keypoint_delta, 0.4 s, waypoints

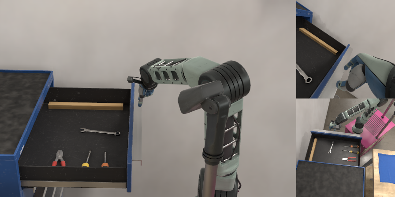R -9 832 1581, -19 98 2, -1 -2 100, 22, tips 13 15 104, 12 64 106, 6 36 62, -9 34 56, -18 33 50. Camera 985, 1 46 89, 100 -3 0

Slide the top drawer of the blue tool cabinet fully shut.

R537539449495498500495501491t500500500i500500500m500500499r500500500l500500500
